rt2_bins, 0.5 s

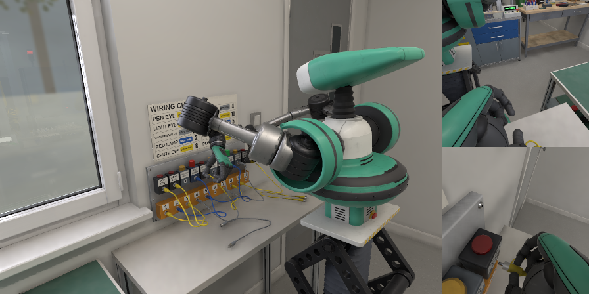R 577 -171 194, 36 13 -92, -1 -99 -15, 3, tips 18 34 106, 19 58 108, 7 45 64, -10 43 56, -22 42 52. L 373 251 279, 7 53 -84, 100 1 9, 13, tips 18 -27 106, 17 -67 107, 7 -43 74, -10 -40 66, -21 -39 59. Base. Camera -371 810 666, 74 -61 -27, -65 -76 -5

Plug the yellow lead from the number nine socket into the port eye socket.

0 133 129 128 129 129 127 255 128 128 128 128 128 128 128 128 128 128 128 128 128 128 128 128 128 128 128 128 128 221 128 128 128 128 128 128 128 128 128 128 128 128 128 128 128 128 128 128
